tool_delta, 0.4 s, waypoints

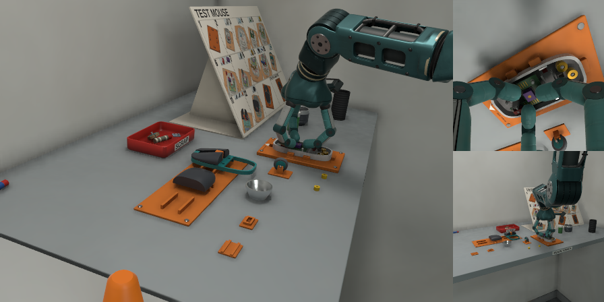R 170 287 766, -1 100 0, 13 0 -99, 21, tips 0 -19 137, 16 9 137, -17 10 137. Base. Camera 307, 3 38 93, 100 -8 0

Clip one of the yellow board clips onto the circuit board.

R500504483500500501501t500500500i499500500m500500500
